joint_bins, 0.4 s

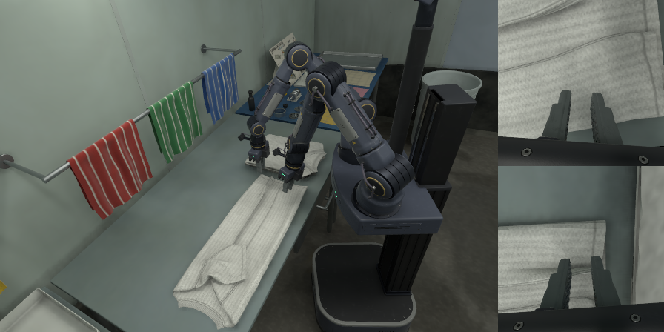R joints -16 47 -15 100 -15 37 43, 478 -161 907, 0 0 -100, -43 -90 0, 20. L joints -50 55 -13 116 -41 18 38, 362 -31 894, 20 0 -98, -66 -74 -14, 20. Torso joints 593. Base. Camera 370 924 1772, 12 -78 -61, -99 -6 -11

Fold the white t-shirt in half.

128 128 128 128 128 128 128 47 134 129 158 110 173 165 142 47 127 128 128 128
